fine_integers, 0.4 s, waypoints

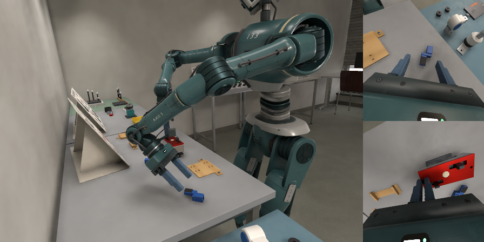R 423 -165 80, -2 -2 -100, -8 100 -2, 7. L 448 208 51, -56 42 -71, 60 80 0, 66. Base. Camera 584 782 421, -23 -93 -28, -96 26 -7
42314,-16472,8005,1264,-31173,281,704,44802,20758,5062,-7497,-22658,-3060,6593,0,0,0

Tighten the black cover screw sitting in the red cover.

42304,-16495,7999,-13192,-28400,407,0,44781,20745,5049,-7503,-22663,-3065,6593,3,-2,0
